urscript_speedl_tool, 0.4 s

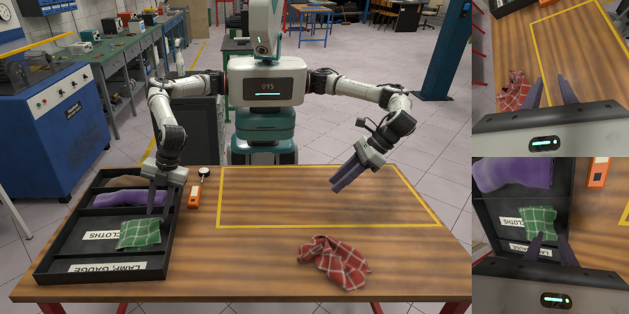R -258 617 672, -28 95 -13, 95 27 -14, 38. L 303 573 736, -58 82 1, 15 9 98, 40. Base. Camera 1535, -1 53 85, 100 2 0

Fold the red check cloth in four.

speedl(in_tool([-0.009, -0.010, -0.052, -0.18, 0.02, 0.12]), a=5) # right
rq_move(178) # right
speedl(in_tool([0.000, 0.000, 0.000, 0.00, 0.00, 0.00]), a=5) # left
rq_move(175) # left
set_base([0.000, 0.000, 0.000])
